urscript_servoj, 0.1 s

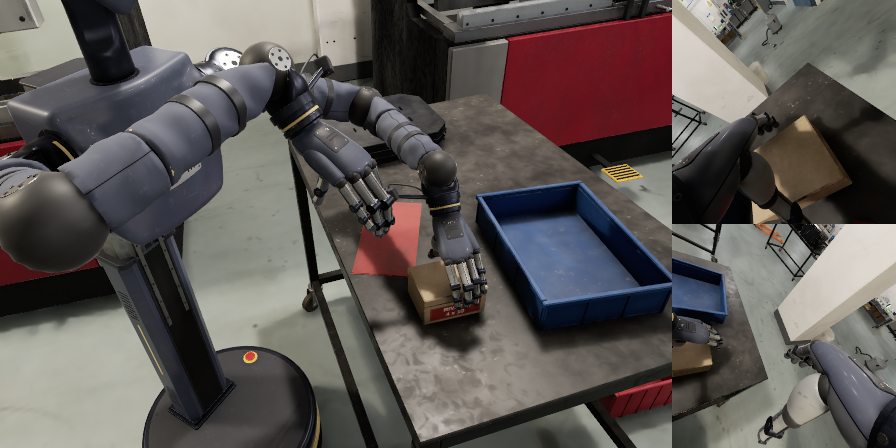R joints 109 18 -85 106 -106 95 -93, 493 16 1197, 0 0 -100, 100 0 0, 96, tips 15 -12 123, 21 106 124, 4 106 125, -13 107 122, -28 104 102. L joints 51 51 -60 94 73 -53 -10, 572 216 912, 0 0 -100, -71 70 0, 96, tips 15 27 114, 21 -119 115, 4 -120 116, -12 -122 112, -28 -118 91. Torso joints 747. Camera 810 -461 1616, -46 64 -61, 84 54 -8
servoj([1.9083, 0.3123, -1.4763, 1.8542, -1.8534, 1.6494, -1.6242]) # right
rq_move(0) # right
set_thumb([0.015, -0.012, 0.123]) # right
set_index([0.021, 0.106, 0.124]) # right
set_middle([0.004, 0.106, 0.125]) # right
set_ring([-0.013, 0.107, 0.122]) # right
set_little([-0.028, 0.104, 0.102]) # right
servoj([0.8929, 0.8904, -1.0470, 1.6402, 1.2701, -0.9253, -0.1730]) # left
rq_move(0) # left
set_thumb([0.015, 0.027, 0.114]) # left
set_index([0.021, -0.119, 0.115]) # left
set_middle([0.004, -0.120, 0.116]) # left
set_ring([-0.012, -0.122, 0.112]) # left
set_little([-0.028, -0.118, 0.091]) # left
set_torso([0.747])

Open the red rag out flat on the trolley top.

servoj([0.8758, 0.8837, -1.0514, 1.6287, 1.2593, -0.9055, -0.1801]) # left
set_thumb([0.015, 0.021, 0.117]) # left
set_index([0.021, -0.116, 0.117]) # left
set_middle([0.004, -0.118, 0.117]) # left
set_ring([-0.013, -0.122, 0.112]) # left
set_little([-0.029, -0.118, 0.091]) # left
